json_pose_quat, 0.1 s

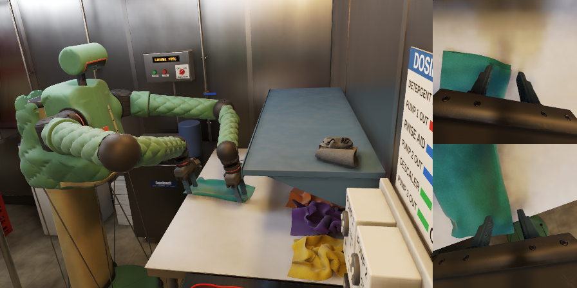R 549 -31 932, 18 8 -98, -13 -99 -11, 48. L 785 -68 932, 21 8 -97, -13 -99 -11, 48. Base. Camera 1104 -1336 1646, -29 89 -34, 96 28 -8
{"right": {"position": [0.549, -0.031, 0.932], "rotation": [0.048, -0.992, 0.072, -0.089], "gripper": 0.048}, "left": {"position": [0.785, -0.068, 0.932], "rotation": [0.047, -0.991, 0.071, -0.105], "gripper": 0.048}, "base": [0.000, 0.000, 0.000]}

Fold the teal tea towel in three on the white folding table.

{"right": {"position": [0.549, -0.031, 0.922], "rotation": [0.048, -0.992, 0.072, -0.090]}, "left": {"position": [0.785, -0.067, 0.923], "rotation": [0.047, -0.991, 0.072, -0.101]}}
